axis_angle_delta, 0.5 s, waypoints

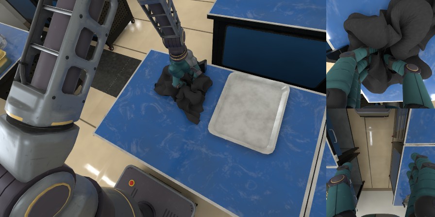R 713 115 348, 0 0 -100, 0 100 0, 202, tips 0 -119 232, 37 116 235, 0 116 235, -37 116 235. L 0 854 13, 1 7 -100, -24 -97 -7, 16, tips 0 21 229, 37 -18 232, 0 -23 234, -37 -24 234. Camera 338 351 867, -39 30 -87, 85 48 -22

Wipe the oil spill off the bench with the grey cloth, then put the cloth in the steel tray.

right position: 0.0 0.0 0.0; rotation: 0.97 -0.24 0.02 0.1
left position: 3.4 -0.2 -0.3; rotation: -0.05 0.06 1.00 1.1; gripper: 0.1; thumb: 0.0 -1.4 -0.5; index: 0.0 0.5 -0.2; middle: 0.0 1.1 -0.3; ring: 0.0 1.1 -0.4
